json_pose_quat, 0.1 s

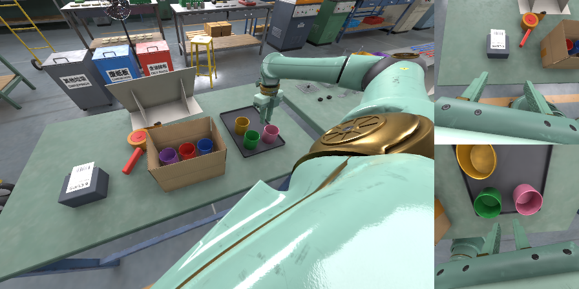R 337 -529 926, -20 4 -98, -22 -98 0, 24. L 433 266 1085, 47 -33 -82, -57 -82 0, 70. Base. Head -42 52. Camera 125 -51 1359, 46 -41 -79, -67 -74 0
{"right": {"position": [0.337, -0.529, 0.926], "rotation": [0.011, -0.988, 0.110, 0.105], "gripper": 0.024}, "left": {"position": [0.433, 0.266, 1.085], "rotation": [0.091, 0.910, -0.285, 0.286], "gripper": 0.070}, "base": [0.000, 0.000, 0.000], "head": [-0.736, 0.906]}

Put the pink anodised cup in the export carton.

{"right": {"position": [0.324, -0.556, 0.887], "rotation": [0.012, -0.986, 0.101, 0.130]}, "base": [0.000, 0.000, -0.001], "head": [-0.734, 0.906]}
